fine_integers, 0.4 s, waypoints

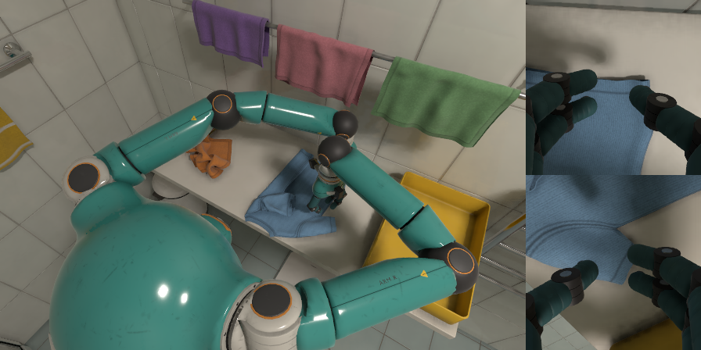R 430 -165 944, 6 -3 -100, 91 -41 7, 22, tips 0 -20 146, 12 18 147, -12 19 147. L 617 -118 932, 36 3 -93, 7 -100 -1, 24, tips 0 21 146, 12 -20 146, -12 -20 147. Base. Camera -22 -296 1667, 48 37 -79, 59 -81 -2
42980,-16466,94389,25880,16752,472,2168,0,-2011,14565,1152,1846,14707,-1151,1887,14687,61695,-11838,93172,-30666,-987,-5684,2363,0,2081,14550,1152,-1995,14632,-1151,-1988,14672,0,0,0

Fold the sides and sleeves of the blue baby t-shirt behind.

42647,-18543,93322,29287,10907,46,2269,0,-2023,14563,1152,1855,14702,-1151,1984,14687,61313,-13940,92339,-30769,-1010,-5549,2400,0,2100,14551,1152,-1983,14638,-1151,-1976,14677,1,1,0
